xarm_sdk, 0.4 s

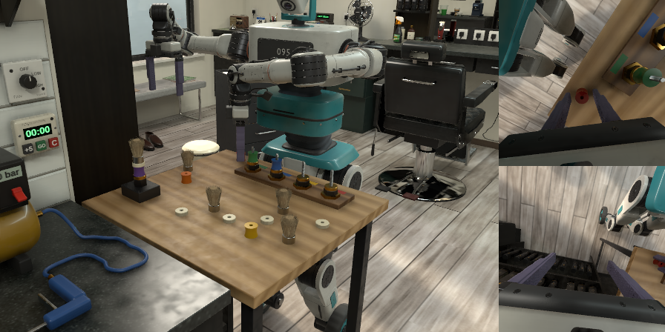R 256 -422 180, 0 0 -100, 0 100 0, 128. L 274 -71 20, 0 0 -100, 79 62 0, 54. Base. Camera 1379 803 542, -74 -56 -37, -61 80 0
right.set_servo_cartesian([255.8, -421.8, 180.2, 180.0, 0.0, 180.0])
right.set_gripper_position(850)
left.set_servo_cartesian([274.1, -70.6, 20.4, -179.8, 0.1, 128.0])
left.set_gripper_position(362)
base.move(0.0, 0.0, 0.0)

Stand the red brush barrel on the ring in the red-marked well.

right.set_servo_cartesian([255.9, -421.7, 180.2, 180.0, 0.0, 180.0])
left.set_servo_cartesian([274.8, -70.1, 13.5, -179.8, 0.1, 128.0])
